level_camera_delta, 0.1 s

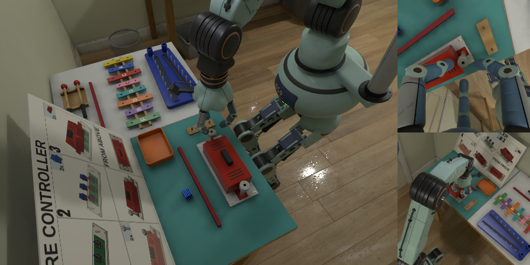R 27 515 410, 0 100 0, 56 0 83, 39, tips 0 -28 146, 24 14 147, -24 14 147. Camera 1420, -1 81 59, 100 1 0

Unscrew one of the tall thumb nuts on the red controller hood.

R501513498500500500501t500500500i500500500m500500500
